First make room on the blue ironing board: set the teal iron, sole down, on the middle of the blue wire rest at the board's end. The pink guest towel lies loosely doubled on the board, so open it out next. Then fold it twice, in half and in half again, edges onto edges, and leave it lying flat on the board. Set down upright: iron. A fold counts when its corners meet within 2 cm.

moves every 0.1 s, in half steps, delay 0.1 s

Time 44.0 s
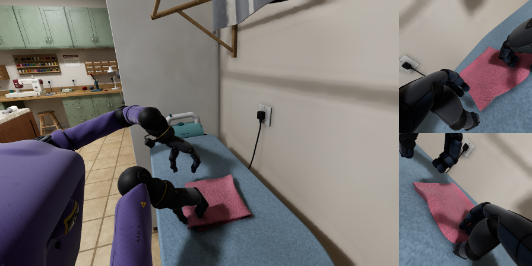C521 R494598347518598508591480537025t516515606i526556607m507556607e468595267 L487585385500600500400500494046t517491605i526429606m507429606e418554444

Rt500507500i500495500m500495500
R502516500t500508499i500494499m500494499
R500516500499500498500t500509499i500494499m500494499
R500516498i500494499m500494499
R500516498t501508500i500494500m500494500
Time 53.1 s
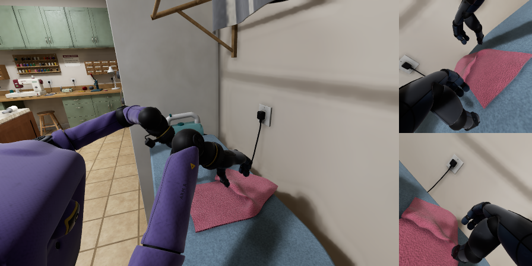C521 R522577357524596513585473546045t517510605i526571606m507571606e472580279 L487585385500600500400500494046t517491605i526429606m507429606e418554445

R423514450489498520500e498512465 L504500491500500498500
R425528460492498519500e497520470 L516500477499500494500
R438538473493500515500 L522502468500500492500
R456532486493500511500 L522502466499500494500
R473520494 L514500476501500494500
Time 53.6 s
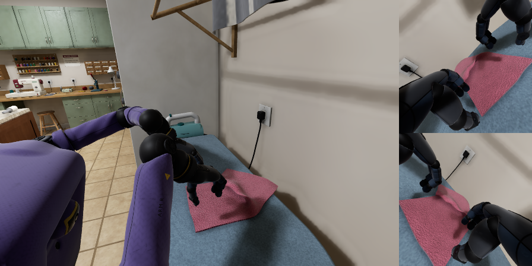C521 R503583345508600505587491549045t517510605i526571606m507571606e471583269 L490586380503600500400503494046t517491605i526429606m507429606e421554441

L505500489
R494500499500500502500
hold
hold
hold
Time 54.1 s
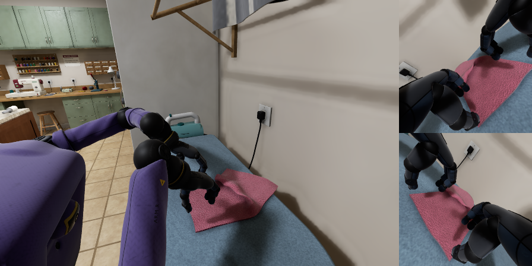C521 R499586344505600503587495549045t517510605i526571606m507571606e471585268 L492586377506600501400506494046t517491605i526429606m507429606e423554438

hold
R500498502 L497498503
R499498504 L497500505
hold
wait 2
R496516499500504500500 L498514500498504500500
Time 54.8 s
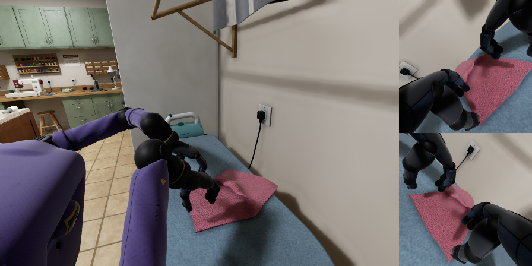C521 R499586344505600503587495549045t517510605i526571606m507571606e471585269 L492587378506600501400506494046t517491605i526429606m507429606e422555439

R496546499500508500500 L496542499498508500500
R497560497500508498500 L496556499500510500500
R497556497500508498500 L496552499500508500500
R496538499500506500500 L496536499
R498520500 L498520500500502500500
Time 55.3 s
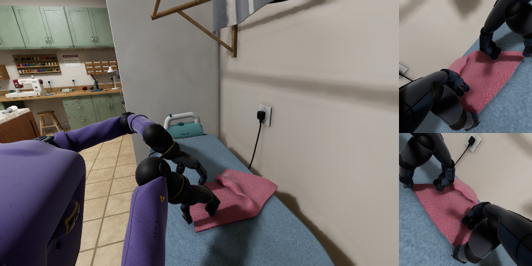C521 R499597344505600503590494544045t517510605i526571606m507571606e469592267 L492597378506600500400506500046t517491605i526429606m507429606e422561441

R498508500 L500508500
R498508500 L498506500
L498508500
Li500499500
hold
Rt500499500 Lm500499500
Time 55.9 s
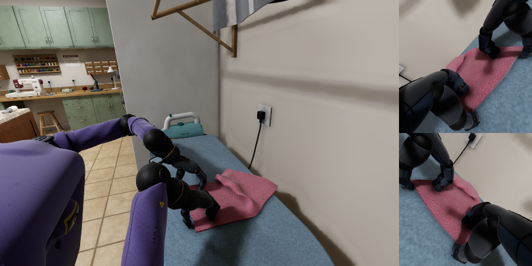C521 R499599344505600503590494543045t517510605i526571606m507571606e469593266 L492600378506600500400506501045t517491605i526430606m507430606e422563442

L498510500
hold
Rt500499501m500501501 Lt499500501
Ri500501501 Lm500499501
Rt500501501i500499501m500499501 Lt499498501i500500501m500500501
Rt500504500i500495500m500495500 L498510500t500495500i500505500m500505500
Lt500496500i500505500m500505500
Ri500494499m500494499 Li500505500m500505500
Ri500494500m500494500 Li500505500m500505500
Rt500505500 Li500505500m500505500
Rt500500499i500495500m500495500 Lt500500499i500505500m500505500
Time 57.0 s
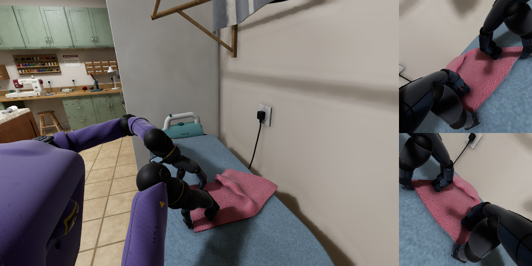C521 R499599344505600503590494543041t517510606i526566607m507566607e469593266 L492600378506600500400506501042t517491606i526433607m507433607e422563442

Ri500494500m500494500 Li500506500m500506500
Lm500501500
Rt500501500i500494499m500499499 L494510501500500502500t500499500i500506499
Ri500493499
hold
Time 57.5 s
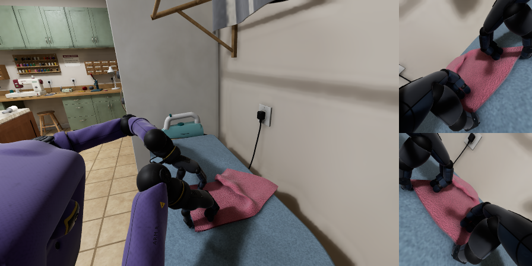C521 R499599344506600503590493543038t517510605i526564607m507564607e469593266 L493600378507600499400507501041t517491605i526435607m507435607e422563442

Ri500494500
Li500506500
hold
Lt500498500i500501499
Rt500502501i500499500m500499500 Lt500488499i500508498m500505499
Rt501512499i500492498m500496499 Lt501479497i500514496m500508498
Rt501521497i500486496m500492498 L496510499t502473494i500519494m500511497
Rt502527494i500482494m500489497 Lt502478494i500518494m500510497
Rt502523494i500483494m500490498 Lt501485496i500516495m500508499
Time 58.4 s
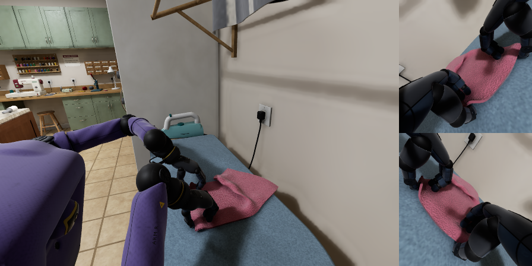C521 R499600344506600503590494543026t517518605i526560606m507560606e469593266 L492600378507600499400507501017t518474603i526442605m507442605e422563442

Rt501515495i500485495m500492499 Lm500506499
Ri500487496m500494500 Lt499492498i500513496m500506499
Rt501510496i500487495m500494499 Lt499492497i500514495m500507499
Rt501511496i500486495m500493499 Lt499491497i500514495m500507499
Rt501512495i500485494m500492498 Lt499490496i500515494m500508498
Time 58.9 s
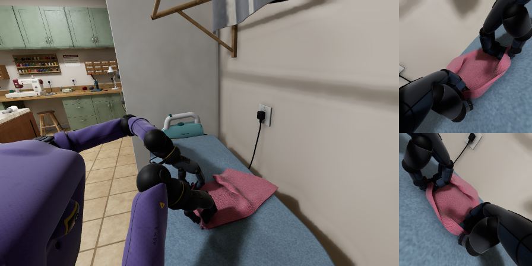C521 R499600344506600503590493543002t518534602i526551605m507551605e469593266 L493600377507600499400507501001t521465601i526448605m507448605e422563442

Rt502513495 Lt499489496i500515494m500508498
R496496499498500501500i500484493m500491497 L495498503t499488496i500516494m500508498
R496480499498500500500t502515494 L495482503502500500500m500509497
R498458501499500496500i500484493m500491497 L497460503503500497500t499486495i500516493m500509497
R501438502499500494500t502516494 L497440503503498495500t499485494i500516492m500509497
R501434504499500494500i500484492m500491497 L500432502503498495500i500516492
